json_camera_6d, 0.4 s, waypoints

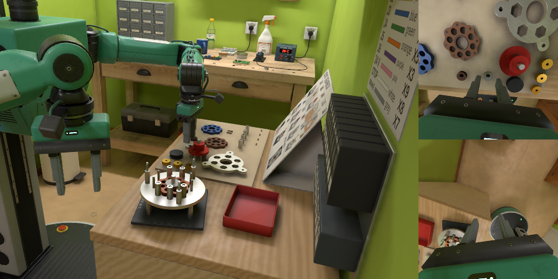R -222 77 583, -6 91 41, -96 6 -28, 46. L -65 -9 1128, -6 91 41, -35 36 -86, 35. Camera 503, 6 -91 -41
{"right": {"position": [-0.222, 0.077, 0.583], "rotation": [0.281, 0.405, -0.870, -0.958, 0.062, -0.280], "gripper": 0.046}, "left": {"position": [-0.065, -0.009, 1.128], "rotation": [0.935, 0.191, -0.299, -0.350, 0.365, -0.863], "gripper": 0.035}}

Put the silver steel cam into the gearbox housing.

{"right": {"position": [-0.222, 0.078, 0.583], "rotation": [0.281, 0.406, -0.870, -0.958, 0.062, -0.280], "gripper": 0.046}, "left": {"position": [-0.068, 0.016, 1.140], "rotation": [0.943, 0.184, -0.279, -0.329, 0.370, -0.869], "gripper": 0.045}}
